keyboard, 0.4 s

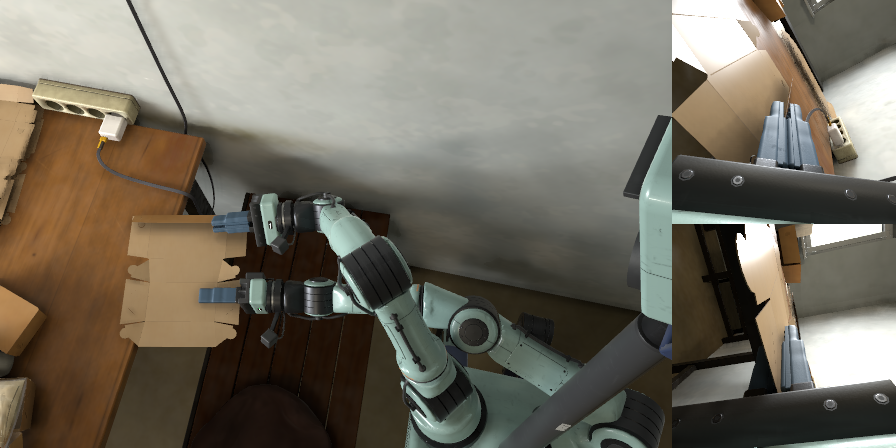R -274 1103 268, -100 0 1, 0 -100 0, 5. L -253 1077 412, -100 7 -5, -9 -73 68, 4. Camera 1103, -1 93 36, 100 2 0

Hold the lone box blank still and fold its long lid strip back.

R> z30 L> x4
